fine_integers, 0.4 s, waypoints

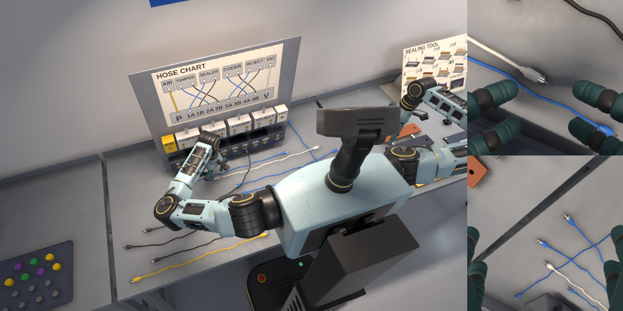R 332 -462 223, 9 12 -99, -77 64 0, 112, tips 19 -66 131, 19 66 131, -19 66 131, -19 -66 131. L 458 249 72, 0 1 -100, -54 84 1, 40, tips 19 28 112, 19 -28 112, -19 -28 112, -19 28 112. Base. Camera -235 347 1115, 58 -16 -80, -31 -95 -4
33204,-46227,22349,-12695,27255,1009,11170,1855,-6599,13110,1857,6597,13111,-1857,6599,13110,-1857,-6591,13113,45813,24906,7220,-8831,30133,169,3993,1859,2813,11236,1857,-2800,11223,-1857,-2816,11237,-1857,2801,11223,0,0,0

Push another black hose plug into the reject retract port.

33197,-46176,22383,-12700,27266,998,11170,1855,-6583,13117,1857,6567,13123,-1857,6567,13123,-1857,-6567,13122,41219,42671,5268,-15236,27591,-182,4007,1859,2831,11231,1857,-2857,11213,-1857,-2905,11262,-1857,2859,11212,19,-2,-1
